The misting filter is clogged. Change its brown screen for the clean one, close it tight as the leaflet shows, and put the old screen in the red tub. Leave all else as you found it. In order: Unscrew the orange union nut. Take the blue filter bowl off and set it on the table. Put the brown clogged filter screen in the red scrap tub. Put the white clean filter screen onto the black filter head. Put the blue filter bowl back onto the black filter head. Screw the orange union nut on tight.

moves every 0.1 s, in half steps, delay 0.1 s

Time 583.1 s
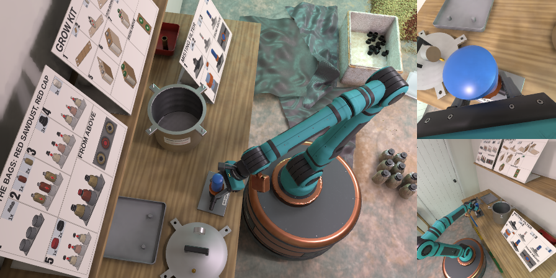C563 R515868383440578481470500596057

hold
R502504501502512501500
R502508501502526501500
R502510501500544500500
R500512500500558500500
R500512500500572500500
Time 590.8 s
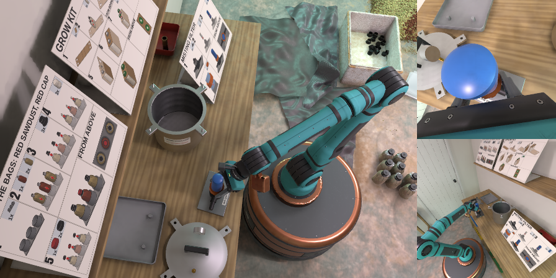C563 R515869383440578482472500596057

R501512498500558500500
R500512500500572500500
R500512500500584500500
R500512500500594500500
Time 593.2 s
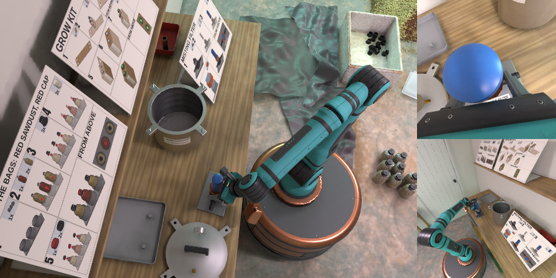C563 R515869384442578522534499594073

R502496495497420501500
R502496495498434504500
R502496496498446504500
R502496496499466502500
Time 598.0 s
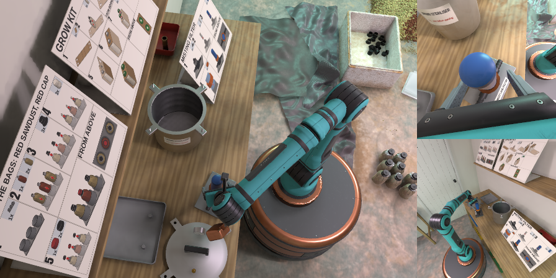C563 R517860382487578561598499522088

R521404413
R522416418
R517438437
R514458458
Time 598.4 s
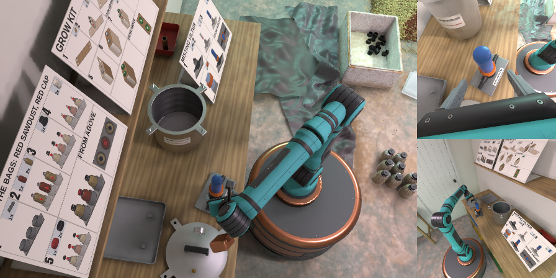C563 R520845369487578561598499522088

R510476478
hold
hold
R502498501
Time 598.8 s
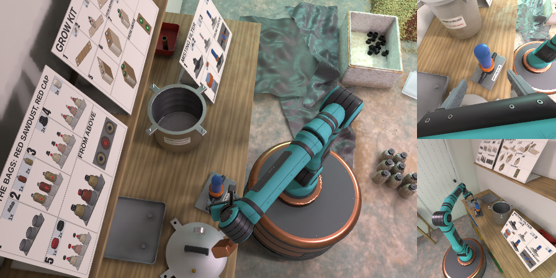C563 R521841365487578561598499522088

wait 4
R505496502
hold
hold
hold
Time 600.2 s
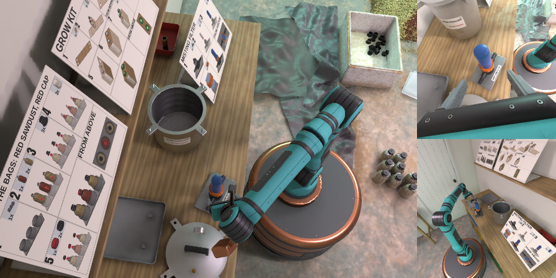C563 R521841365487578562598499522088

done
